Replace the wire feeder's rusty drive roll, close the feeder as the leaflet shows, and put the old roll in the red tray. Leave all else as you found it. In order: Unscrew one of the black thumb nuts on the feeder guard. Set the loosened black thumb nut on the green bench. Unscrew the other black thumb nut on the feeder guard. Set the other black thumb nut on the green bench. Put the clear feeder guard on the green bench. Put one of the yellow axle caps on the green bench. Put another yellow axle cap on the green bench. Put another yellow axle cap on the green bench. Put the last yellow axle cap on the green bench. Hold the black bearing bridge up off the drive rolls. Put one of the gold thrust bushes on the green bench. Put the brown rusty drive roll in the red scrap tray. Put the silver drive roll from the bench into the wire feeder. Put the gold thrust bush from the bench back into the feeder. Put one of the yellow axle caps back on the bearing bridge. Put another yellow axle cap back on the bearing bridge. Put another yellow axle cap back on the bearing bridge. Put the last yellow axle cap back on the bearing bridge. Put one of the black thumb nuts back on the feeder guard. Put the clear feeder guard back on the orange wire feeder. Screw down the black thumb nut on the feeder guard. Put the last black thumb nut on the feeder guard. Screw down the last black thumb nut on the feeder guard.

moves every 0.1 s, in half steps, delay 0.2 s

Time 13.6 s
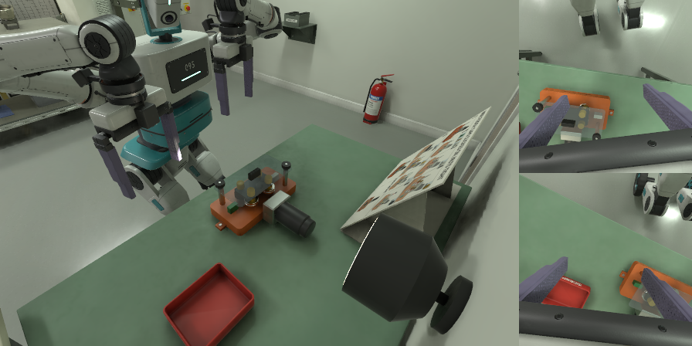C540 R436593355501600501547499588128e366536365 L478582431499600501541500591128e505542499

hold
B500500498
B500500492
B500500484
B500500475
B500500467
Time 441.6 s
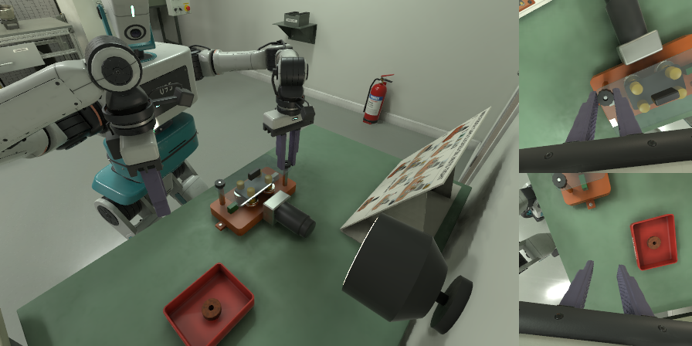C540 R449596343499600499537499407041e385550306 L518614398501600498410501457026e513564473

L500500500500578500500
L500500502500578500500
L500500502502576500500
L500500502502576500500
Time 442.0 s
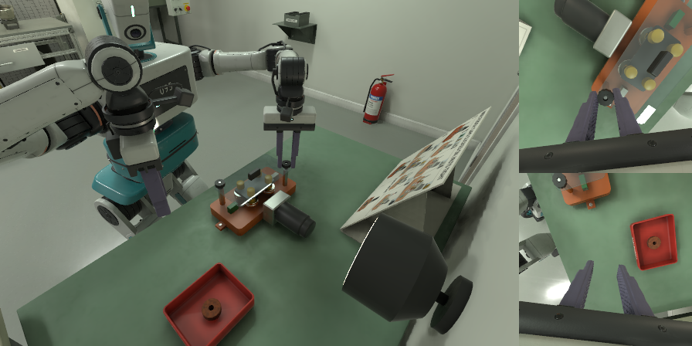C540 R449596343499600499537499407041e385550306 L517614397500600498401501516026e513564473

L500500500500578500500
L500500500500578500500
L500500500500578500500
L500500500500578500500
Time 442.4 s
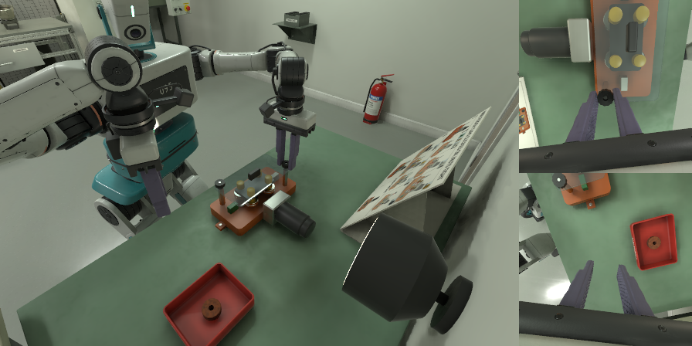C540 R449596343499600499537499407041e385550306 L516614397499600498427501568026e514565473

L500500500500576500500
L500500500502576500500
L500500500502578500500
L500500500500578500500
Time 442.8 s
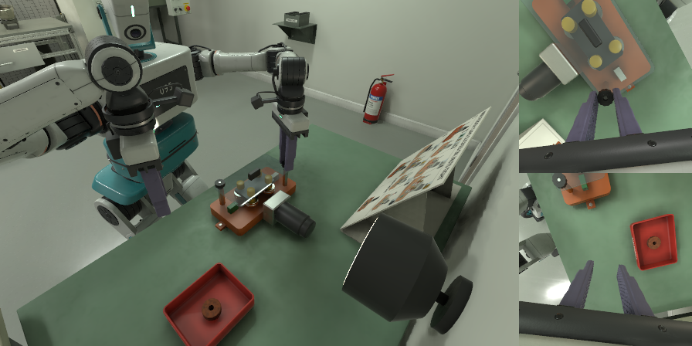C540 R449596343499600499537499407041e385550306 L515614397499600499478500597026e513566473

L500500500500578500500
L500500500500578500500
L500500500500576500500
L500500500500576498500
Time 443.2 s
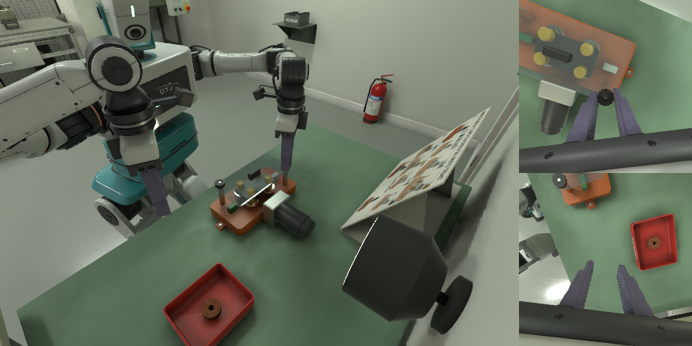C540 R449596343499600499537499407041e385550306 L514614398499600500537500593026e514566473

L500500500500570498500
L500500500500542500500
hold
hold
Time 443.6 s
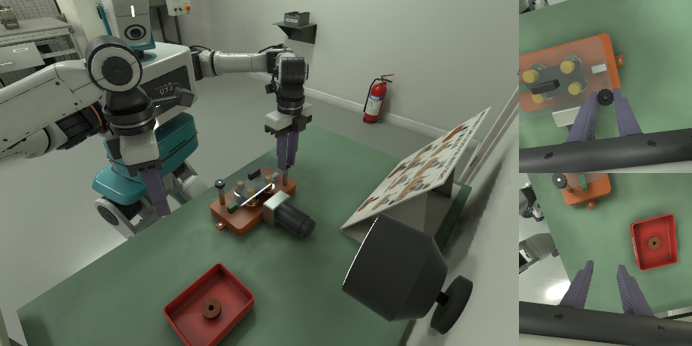C540 R449596343499600499537499407041e385550306 L513614399499600501579500561026e514566473

L500500500500500500515
hold
hold
hold
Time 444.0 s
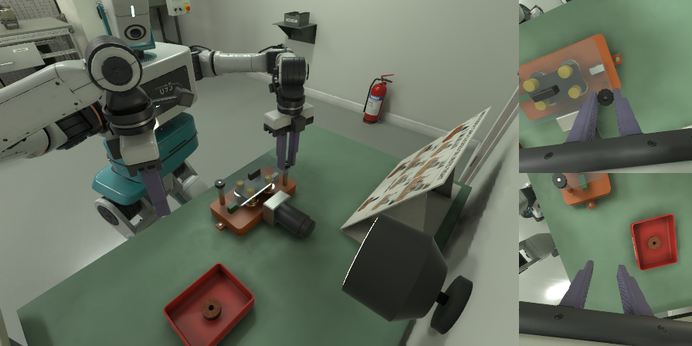C540 R449596343499600499537499407041e385550306 L513614399499600501581500559041e514566473

hold
L500500500500488500500
L500500500500446500500
L500500500500404500500
L500500500500386500500
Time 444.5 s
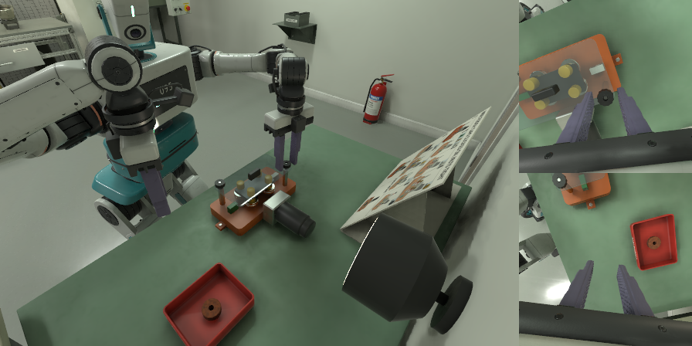C540 R449596343499600499537499407041e385550306 L513614399499600501574500567041e514566473

L500500500500384500500
L500500500498384500500
L500500500498384500500
L500500500500382500500
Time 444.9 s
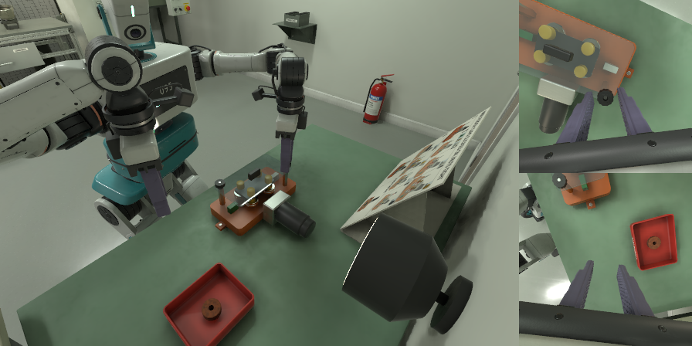C540 R449596343499600499537499407041e385550306 L514614397499600500498500600041e514566473

L500500498500382500500
L500500500498384500500
L500500500498384500500
L502500500498384500500
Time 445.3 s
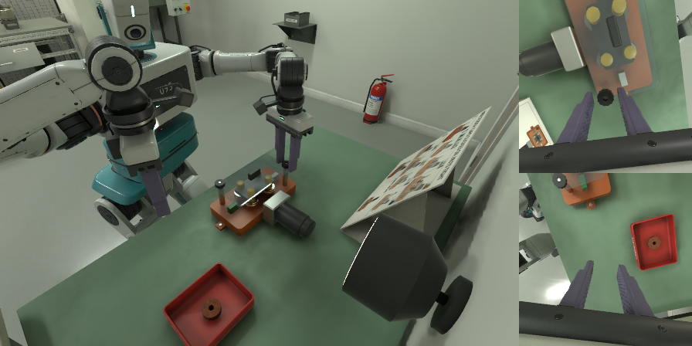C540 R449596343499600499537499407041e385550306 L516614397500600499420501560041e513565473

L500500500500384500500
L500500502500384500500
L500500500500396500500
L500500500498438500500
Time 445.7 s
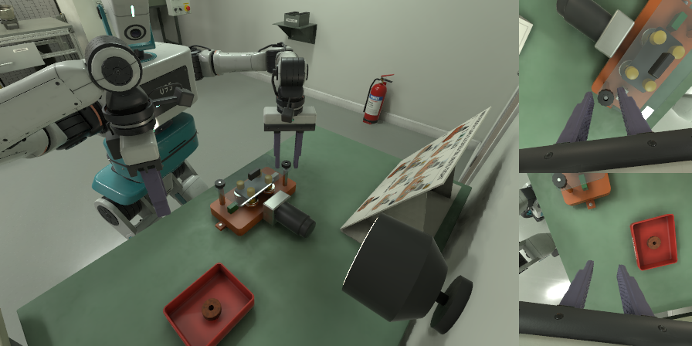C540 R449596343499600499537499407041e385550306 L518614398501600499403501476041e513565473

L500500500500480500500
L500500500
hold
hold
